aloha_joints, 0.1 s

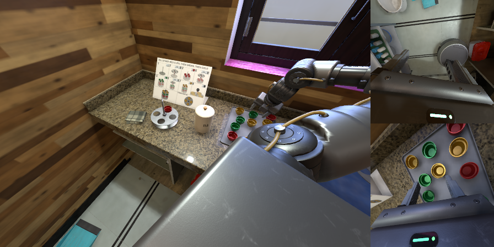R joints 62 122 -79 121 -57 -14 -5, 210 -706 144, 25 -33 -91, -97 -12 -22, 64. L joints -9 125 8 133 -63 23 144, 337 459 241, 0 0 -100, 0 -100 0, 110. Torso joints 730. Base. Head -43 47. Camera 108 -54 602, 50 -47 -73, -68 -73 0
[-0.155, 2.184, 0.141, 2.320, -1.102, 0.400, 2.510, 1.00, 1.086, 2.131, -1.380, 2.110, -0.995, -0.240, -0.081, 0.59, 0.730, 0.000, 0.000, 0.000, -0.752, 0.819]

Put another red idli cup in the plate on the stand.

[-0.156, 2.184, 0.142, 2.320, -1.101, 0.400, 2.511, 1.00, 1.052, 2.121, -1.389, 2.041, -1.045, -0.162, 0.027, 0.59, 0.730, 0.000, 0.000, 0.000, -0.750, 0.820]
